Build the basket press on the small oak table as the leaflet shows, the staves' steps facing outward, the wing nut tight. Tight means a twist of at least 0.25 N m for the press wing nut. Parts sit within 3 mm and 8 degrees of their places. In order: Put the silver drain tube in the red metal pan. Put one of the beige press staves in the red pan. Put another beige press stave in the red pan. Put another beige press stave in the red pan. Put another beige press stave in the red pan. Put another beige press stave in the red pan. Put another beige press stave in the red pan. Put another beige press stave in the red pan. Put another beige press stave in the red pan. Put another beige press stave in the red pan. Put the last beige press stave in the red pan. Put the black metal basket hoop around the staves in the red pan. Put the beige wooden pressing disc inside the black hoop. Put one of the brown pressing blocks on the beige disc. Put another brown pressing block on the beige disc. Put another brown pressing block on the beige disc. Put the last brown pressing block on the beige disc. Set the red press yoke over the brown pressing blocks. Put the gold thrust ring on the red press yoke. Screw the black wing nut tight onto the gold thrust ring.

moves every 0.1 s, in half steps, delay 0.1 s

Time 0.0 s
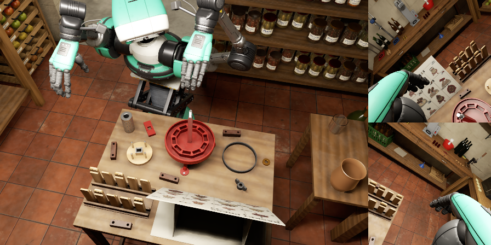C554 R413677422500600501464501407096t515488623i521606624m504606625r487607622l472604602e391684501 L505670428500600500537500593096t515512623i521394624m504394625r487393622l472396602e555692472

hold
R502494502 L500494502
R501482504e504480509 L501482504e501486504
R503466507e505462515 L503468507498500500500e503470507
R503450509498500502500e507448520 L503454509e504458509
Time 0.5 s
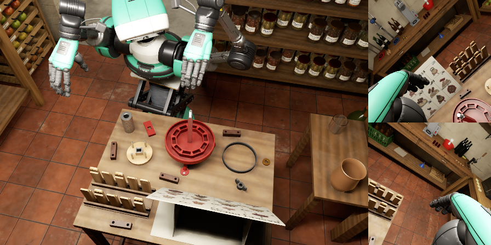C554 R413674422500600501464501407096t515488623i521606624m504606625r487607622l472604602e392683501 L505667428500600500537500593096t515512623i521394624m504394625r487393622l472396602e555691472

R503446507e517444517 L503448509e499452504
R502442502e531440518 L501442504e493448503
R500446498e532444514 L500446498500500500500e493450503
R500454498e522450512 L500454498e497456504
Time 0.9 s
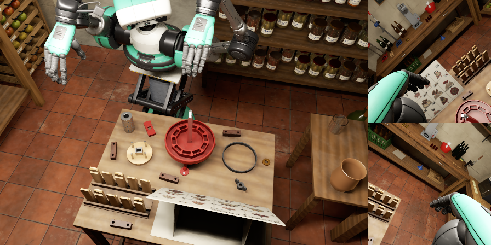C554 R414662424499600500464500407096t515488623i521606624m504606625r487607622l472604602e397671505 L506656430500600499537501593096t515512623i521394624m504394625r487393622l472396602e555681474

R498458498e516454511 L500458498e499458504
R498456498e521454510 L498458500e499458504
R500454498e527452509 L498454500e497456504
R500454500e525452509 L500454500e497456504
